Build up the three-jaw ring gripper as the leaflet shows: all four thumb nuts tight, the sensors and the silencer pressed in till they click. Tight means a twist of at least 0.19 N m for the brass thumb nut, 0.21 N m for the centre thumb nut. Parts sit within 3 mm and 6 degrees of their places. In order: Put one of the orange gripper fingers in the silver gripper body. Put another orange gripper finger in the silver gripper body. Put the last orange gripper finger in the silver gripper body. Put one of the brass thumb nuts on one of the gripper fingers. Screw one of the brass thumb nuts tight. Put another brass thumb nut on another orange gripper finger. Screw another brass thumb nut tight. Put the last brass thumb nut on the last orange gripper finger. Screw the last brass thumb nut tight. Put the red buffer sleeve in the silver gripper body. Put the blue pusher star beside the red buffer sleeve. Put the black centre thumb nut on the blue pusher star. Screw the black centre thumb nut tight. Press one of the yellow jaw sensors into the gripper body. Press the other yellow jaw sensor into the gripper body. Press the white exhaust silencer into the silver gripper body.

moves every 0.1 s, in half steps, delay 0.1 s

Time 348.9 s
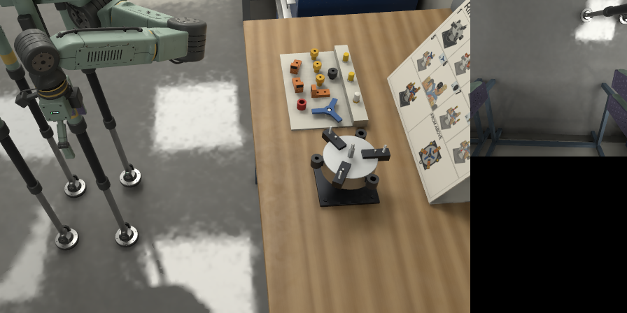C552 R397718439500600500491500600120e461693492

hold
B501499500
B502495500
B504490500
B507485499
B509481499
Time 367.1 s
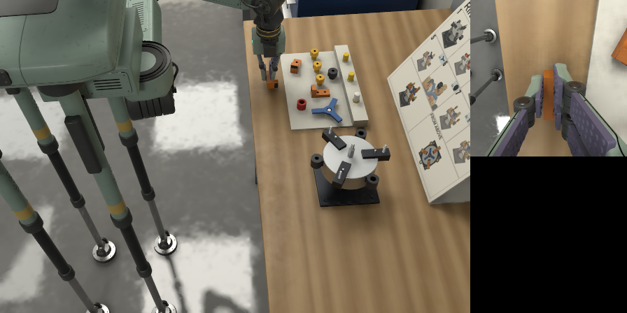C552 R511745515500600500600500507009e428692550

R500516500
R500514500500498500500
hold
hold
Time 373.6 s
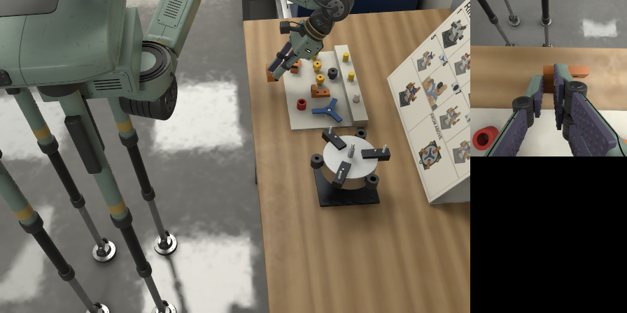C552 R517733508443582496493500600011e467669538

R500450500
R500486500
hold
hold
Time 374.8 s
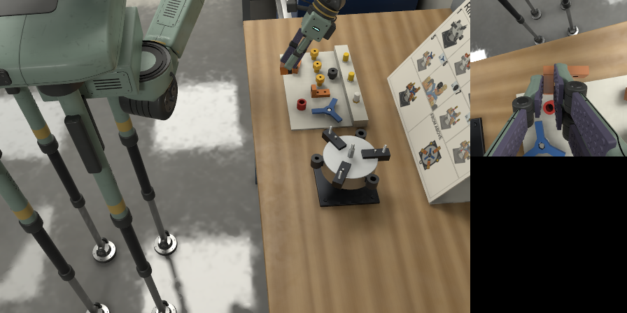C552 R525717495453586480515529594011e470672539

R536482438460528474500e523540508
R538482438460528472500e525542507
R540482438463526471500e524542504
R538484438463526469500e524542502
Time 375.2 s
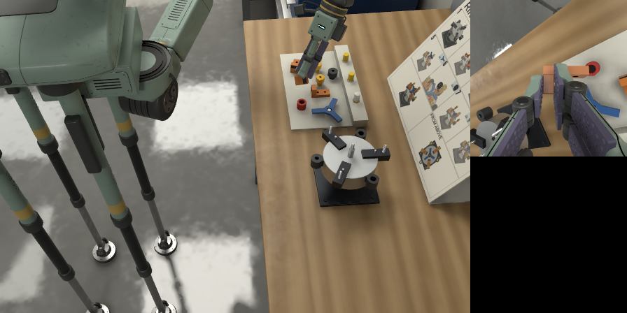C552 R533713483465587465540548578011e474680540

R539488436466526467500
R539492436466526465500
R540496436468526465500
R540498436468524463500e527550495
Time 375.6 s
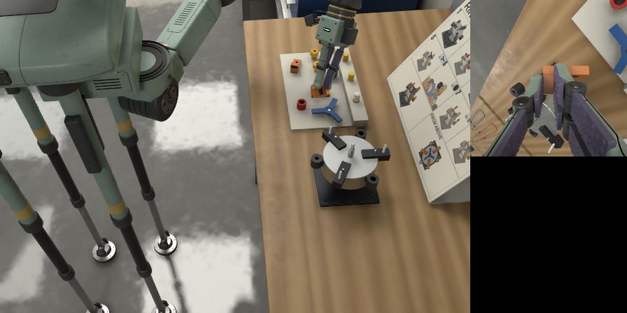C552 R542710470476583450565552556011e480689540

R539500436469522462500e525552495
R539500436469522460500e526554493
R540498436471522458500e529558489
R541500434472522456500e527556487
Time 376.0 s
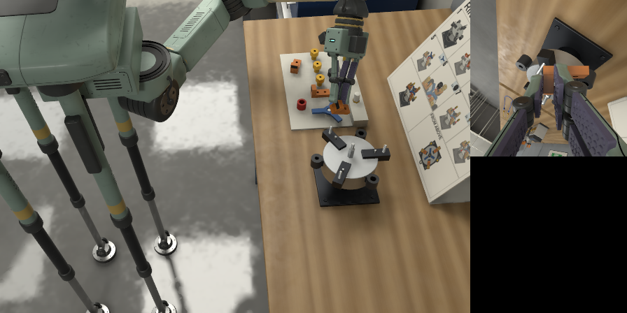C552 R550710457488576436585541533011e486700539

R539498436474520456500e527556485
R539500436474520456500
R538498440477516459500
R532500447480514464500e522542480
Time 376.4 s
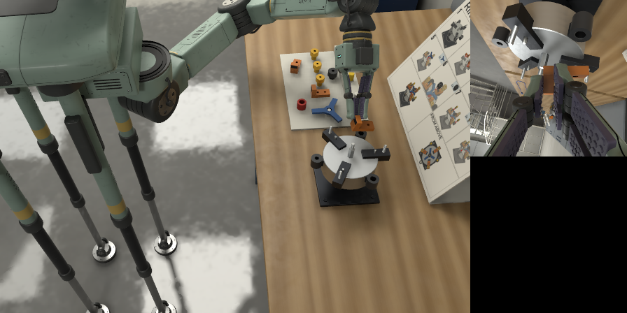C552 R558710444499565424598517513011e492711535

R526504458488508475500e517524483
R518508471e515510486
R511508484e510502492
hold
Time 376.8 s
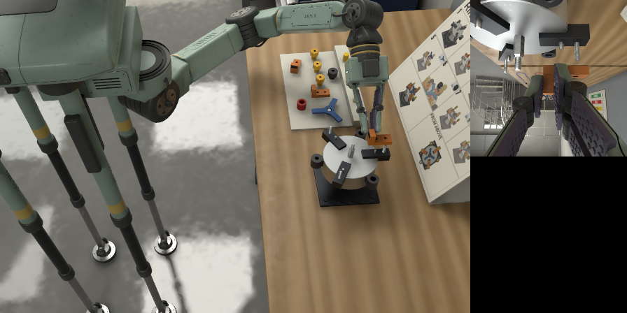C552 R564711435504557418600500505011e497717531

hold
hold
R498510502
R498520502500498500500
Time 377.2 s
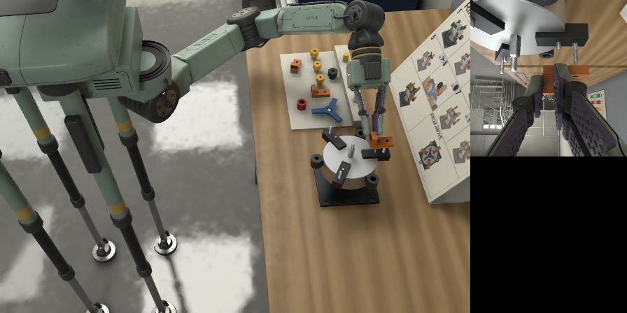C552 R565711434504558418600500505011e497717531

R500528500
R500530500
R500530498
R500524500
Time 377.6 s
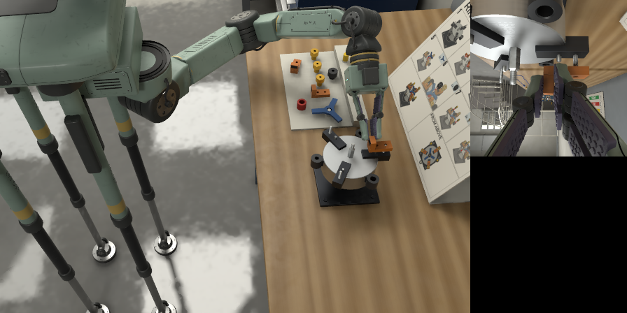C552 R565716434505558418600500506011e496721532

hold
Re497496504
R498500500
hold
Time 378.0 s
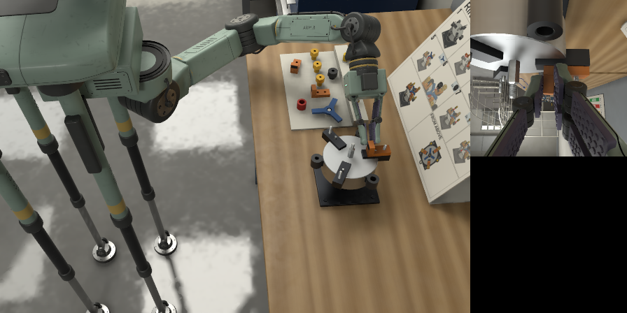C552 R565719434505558418600500506011e495723532

R500500500500500500510
hold
hold
hold
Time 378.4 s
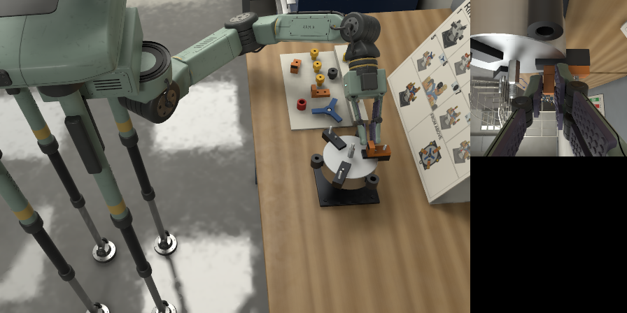C552 R565719434505558418600500507015e495722532

R500498502
R500490512
R499482526
R499474538
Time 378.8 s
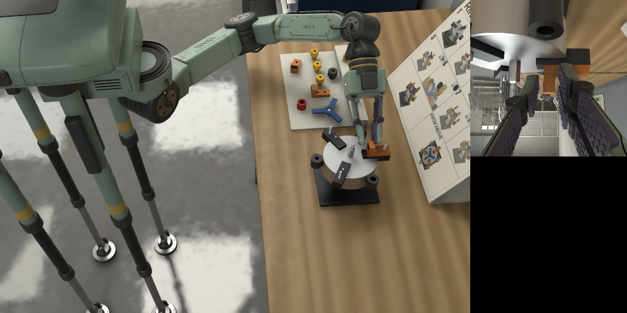C552 R565718435505558418600500506021e495722532

R497472540
R499480528
hold
R500500500
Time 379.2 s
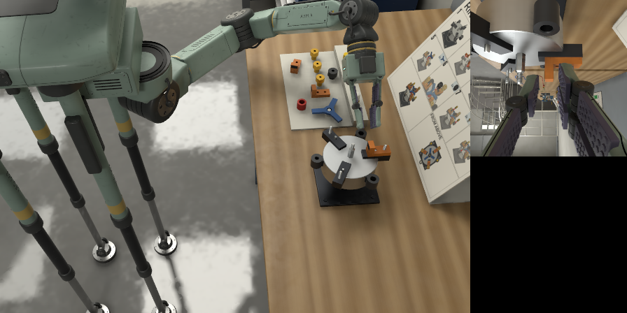C552 R564713442506558418600500507021e493721534

hold
hold
R500494500510500500500e504468501
R500488502522500502500
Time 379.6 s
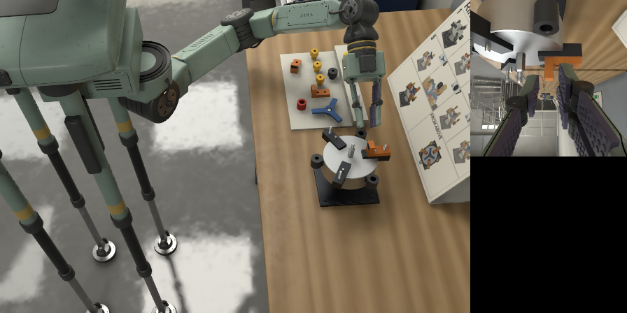C552 R564713442505558419600500506021e493721534

R499478504538500501500
R499472508551500501514
R495468515561500501500e523362464
R492470523567500502500e519364453
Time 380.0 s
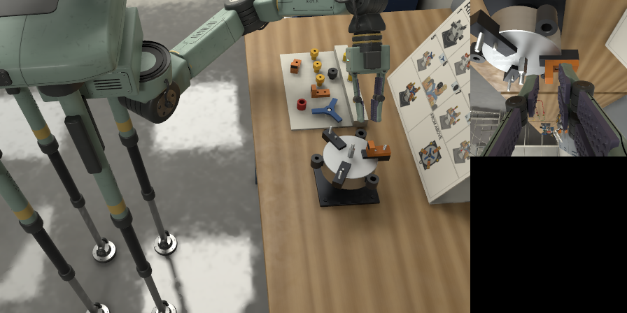C552 R564709444504579438600500506022e497704532

R489476535569502503500e512374447
R488488542567504502500e508396447
R484498554563504502500e498418459
R478504563553506502500e488446479
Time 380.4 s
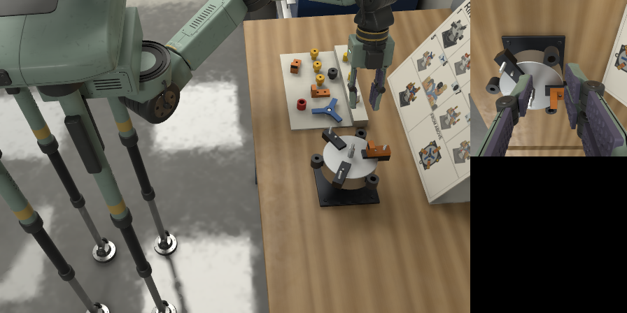C552 R561705451501598481600500504035e499679522

R471514578530510502500e470482521
R466524595512512500500e451512556
R464530605502512500500e437532574
R462532603500514500500e436538569
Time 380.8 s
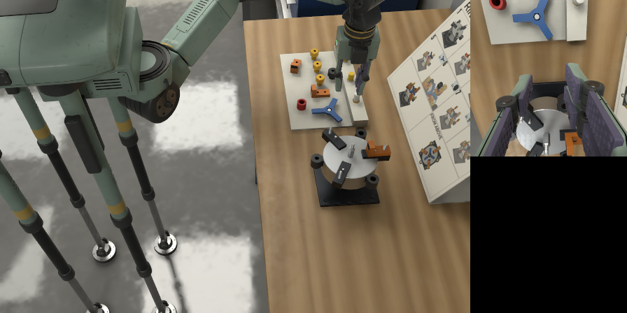C552 R555708468501600500600499498035e493673525

R463534601500514500500e433538565
R463536601500512500500e425520555
R463538601500512502500e416508547
R463536599502512502500e421514542
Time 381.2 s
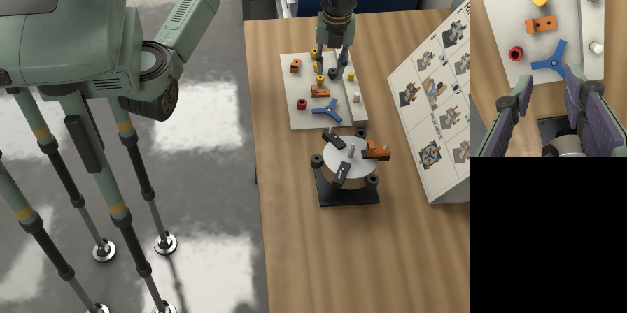C552 R547715489501600500599499489035e478680538

R463536601502514500500e420512536
R464536603500514500500e415506531
R465536599500512500500e422514526
R465536597500512500500e432528524
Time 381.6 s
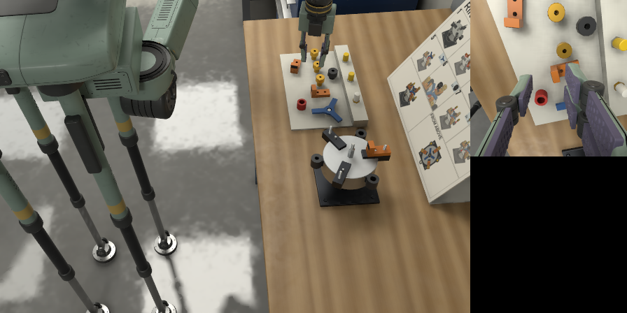C552 R539723510500600500598500479035e461682546

R467540589502510500500e439534521
R471544576502508500500e447518512
R480546551e458498504
R491540525e480494500
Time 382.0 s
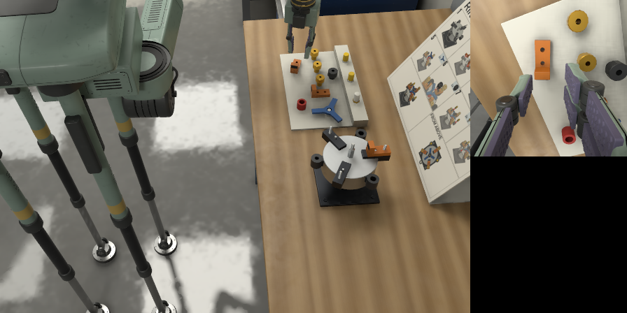C552 R532731527500600500596499472035e448688550

R499526508500502500500e494500501
hold
hold
hold
R498512500
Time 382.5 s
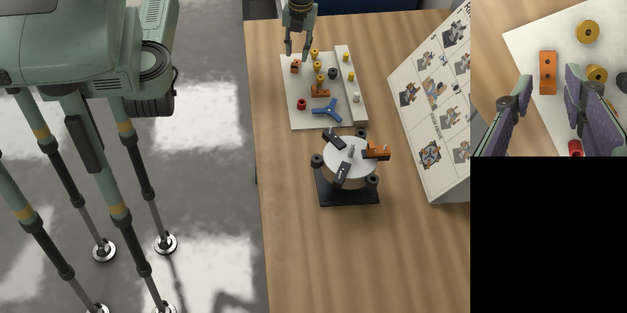C552 R532736528500600500596500471035e445687550

R498526502502498500500
R500540502
R500542500
R500538500
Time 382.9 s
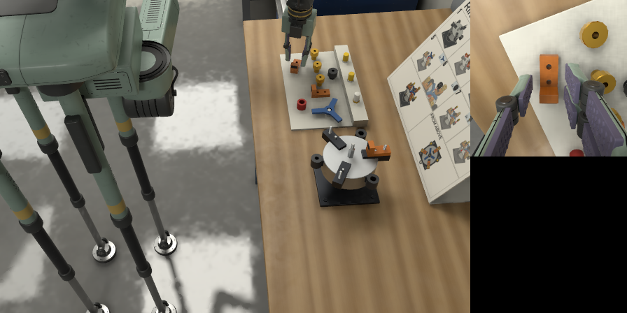C552 R532742529500600500596500472035e445690550

R500530500e498508502
R500516500e500502500
hold
hold
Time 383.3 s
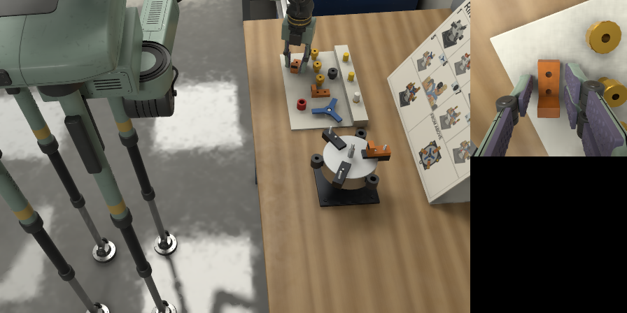C552 R532747529500600500596500472035e444692551

R500500500500500500477
R500500500
hold
hold
hold
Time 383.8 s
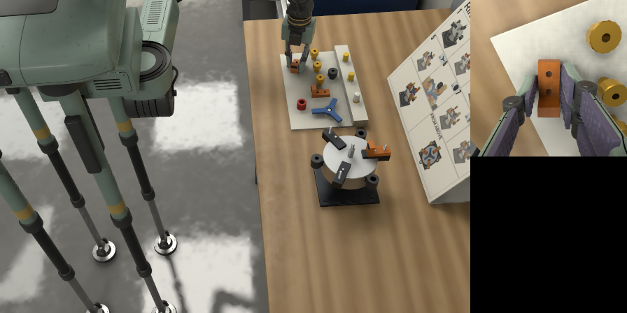C552 R532747529500600501596500472022e444692551

hold
hold
hold
hold
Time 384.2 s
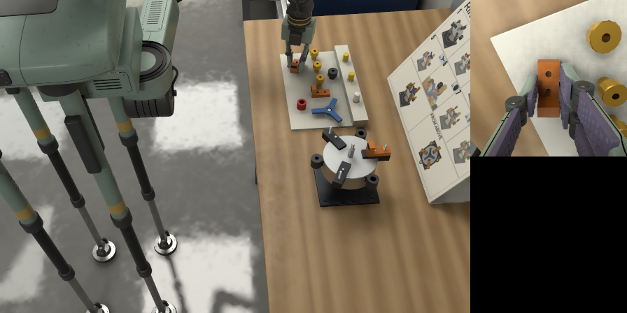C552 R532747529500600501596500472021e444692551

hold
R500482500
R500462500
R501434496500496500500e503466493
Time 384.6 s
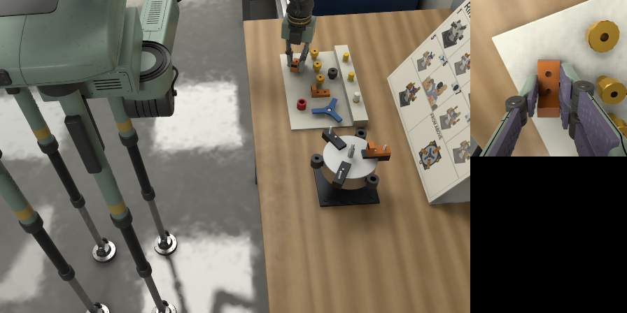C552 R532744529500600501596500472021e444692551

R503418486500490500500e508454487
R508416459500482500500e519446483
R512428427500474502500e534448480
R514444403500472502500e543448478
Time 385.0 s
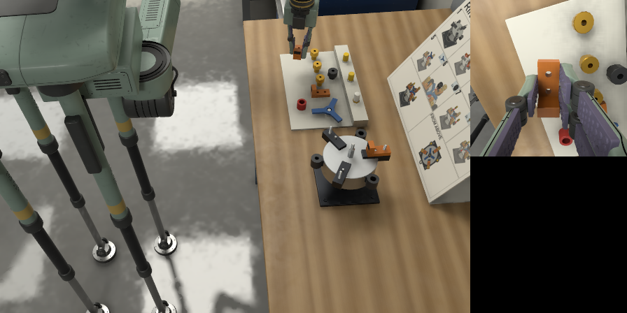C552 R533729523500600500598500481021e446684549

R516456393500470500500e546450474
R516462391498470500500
R517462389498470500500e564480475
R517460389498470500500
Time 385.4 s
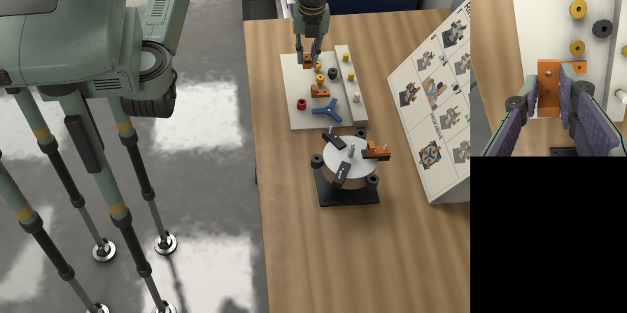C552 R536719502500600501600500502021e456673544

R516462393498470500500e571486469
R514460391498470500500e574484461
R515464389500470500500e581492458
R516466391500472500500e578488452
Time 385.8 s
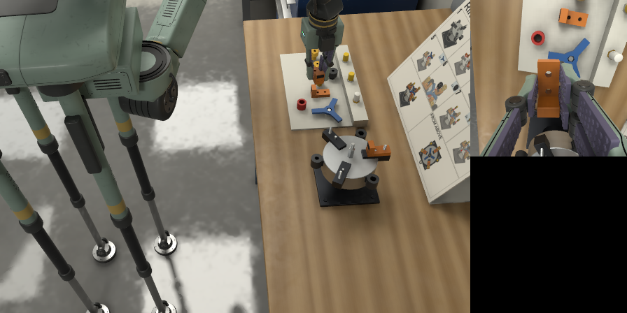C552 R540711479500600500597500523021e471670537

R517468387500470500500e584492445
R517476389498470500500e576492441
R517486389498472500500e579502438
R515506399498474500500e572512442
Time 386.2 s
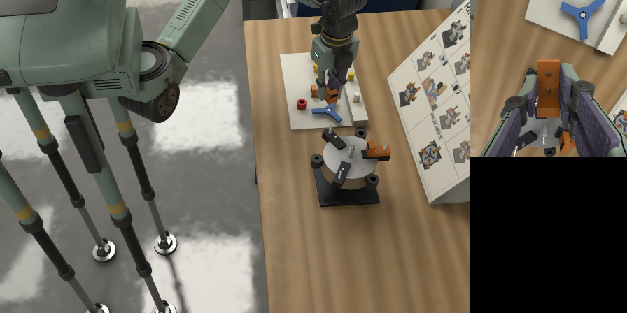C552 R544706456500600500590500543021e488668526

R512526413500478500500
R509540443500486500500
R503542474
R501528496
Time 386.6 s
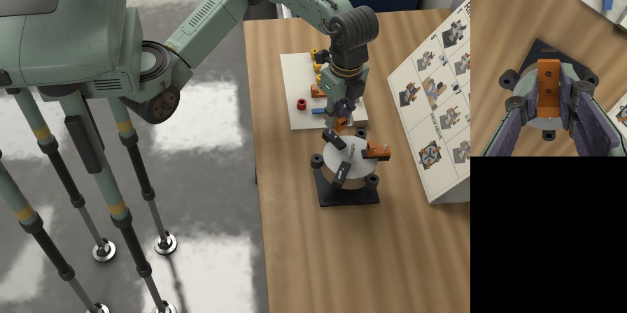C552 R546711441499600501584500555021e500669515

hold
R500500500
hold
R500502500
R500510502
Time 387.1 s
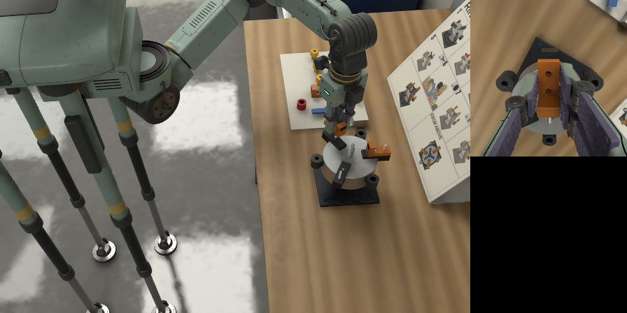C552 R546713440500600500584500554021e501671516

R500520502
R502526502
R500528500e499508506
R500526500e499506506
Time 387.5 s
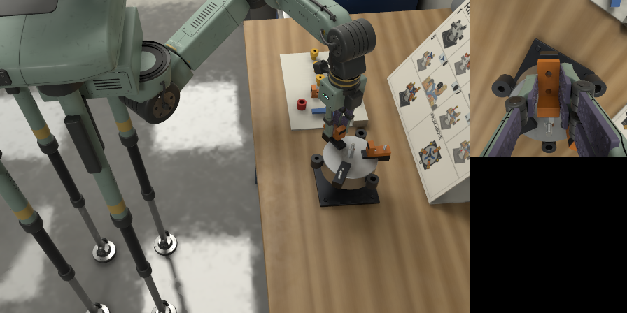C552 R546718441499600500584500554021e501673517

R500520500e499506506
R500512500
hold
hold
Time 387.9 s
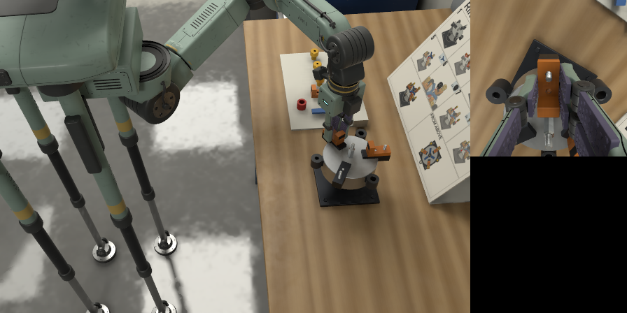C552 R546721441500600500584500554021e501674517

R500500500500500500511
hold
hold
hold
hold
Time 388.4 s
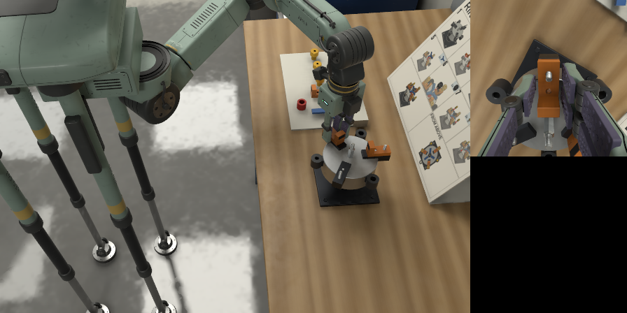C552 R546721441500600500584500554032e501674517

hold
R500492500
R500478500
R500456502500492500500
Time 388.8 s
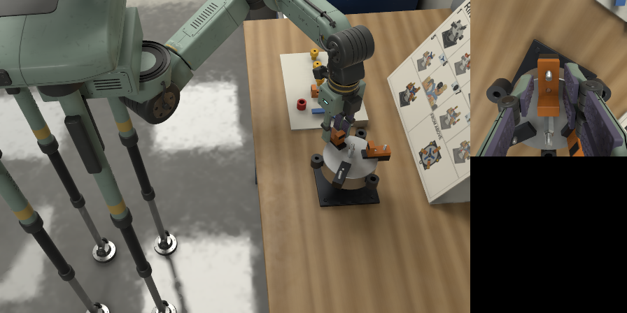C552 R546720441500600500584500554032e501674517

R499434508500478500500e483462493
R499432528500454498492e478476506
R497448557500426500500e467486526
R495474580500404500500e449490543
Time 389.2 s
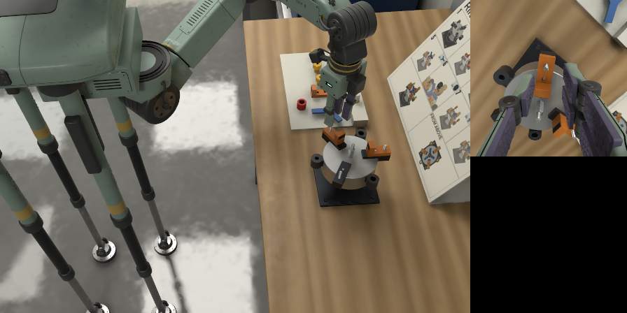C552 R546708444501600500570499572028e498669517

R495496591500396500500e447504553
R494514588500396500500
R495528589500394500500
R496536587500394500500e444512547
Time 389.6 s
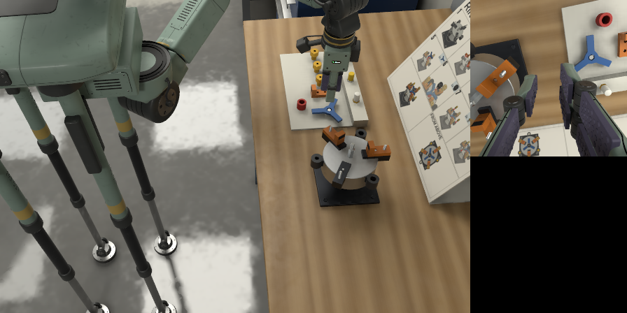C552 R545708462500600500504500600024e488669527

R497542583500396500500e451520544
R495548580500396502500e448512537
R495548580500394502500e453520536
R495548580500394500500e455526534
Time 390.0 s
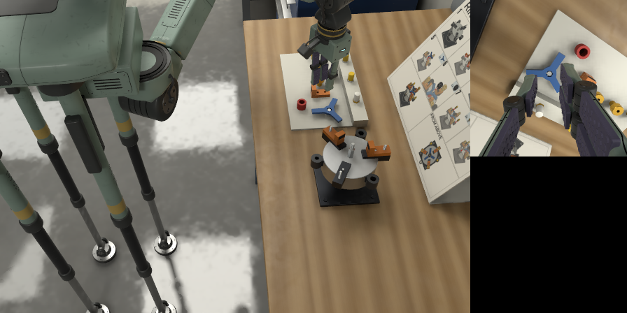C552 R543717479500600500436500577024e476671535

R495550579500396500500
R496552575502402500500
R496554566502414500500e467530524
R497556550500438500500e479542525
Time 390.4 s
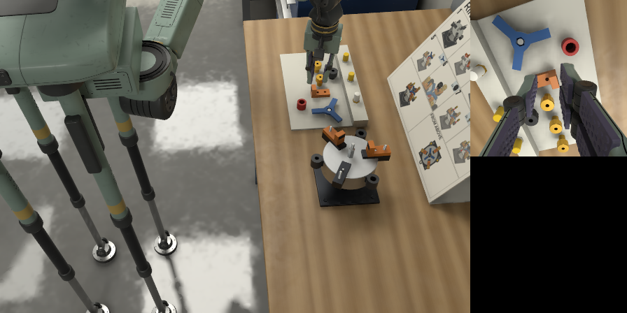C552 R542727495500600500401500516024e467675541

R499550528500470500500
R500532510
R500516502502498498500
hold
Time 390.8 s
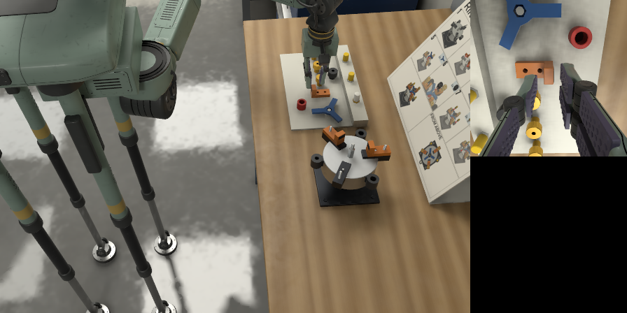C552 R542736500500600500400500496024e464682545

R500500500500500500500
hold
R500500500
R500508500
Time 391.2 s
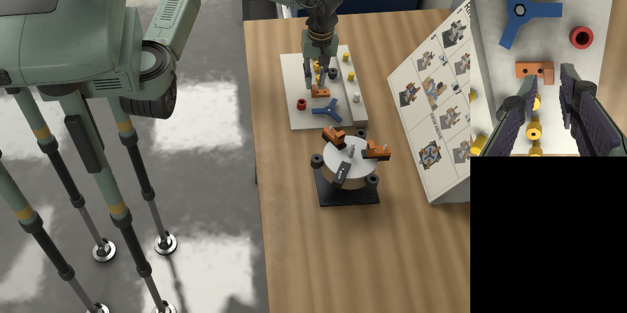C552 R542736500500600500400500495024e464682545

R500522500
R500532500
R500534500
R500524500
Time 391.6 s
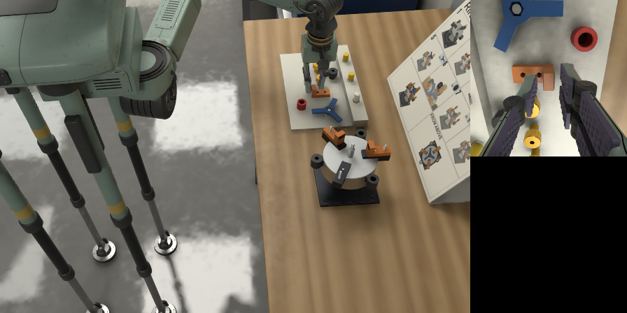C552 R542741500500600500400500495024e464684545

R498512500
hold
R500500500
R500500500500500500475
hold
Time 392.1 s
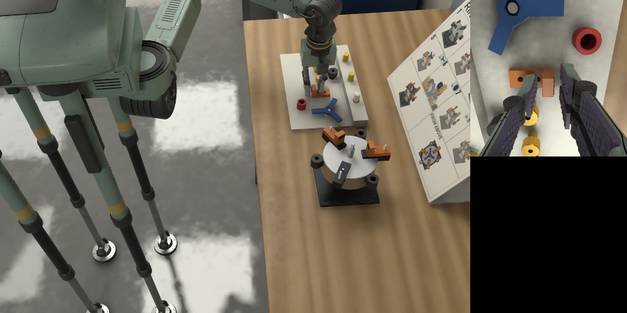C552 R542743500500600500400500495024e464686546

hold
hold
hold
hold
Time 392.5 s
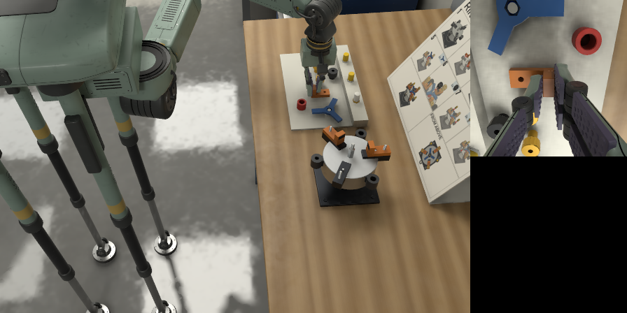C552 R542743500500600500400500495012e464686546

hold
hold
hold
hold
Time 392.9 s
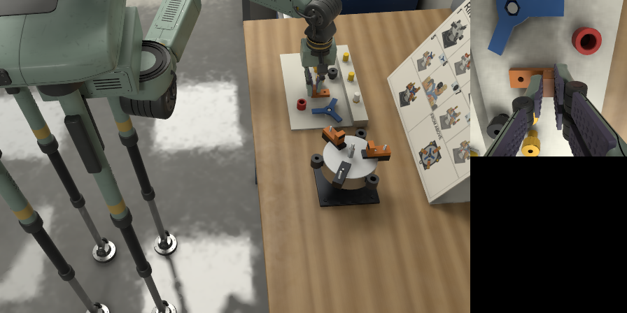C552 R542743500500600500400500495011e464686546

R502484500
R502464500
R500438498500508500500e498470491
R500420490500522500500e503464486
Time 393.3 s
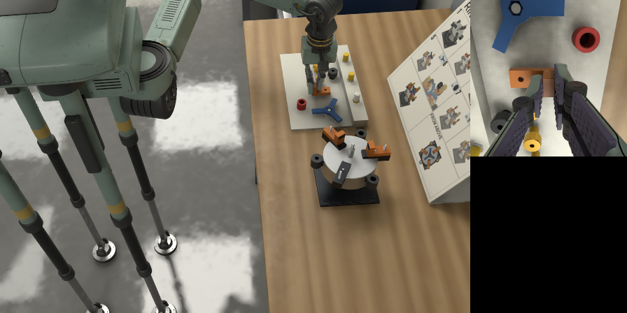C552 R542740500500600500400500495011e464684546

R502410468500542500500e520468481
R505416442500560500500e539476477
R507426422500572500500e555478470
R509436410500574500500e562482465
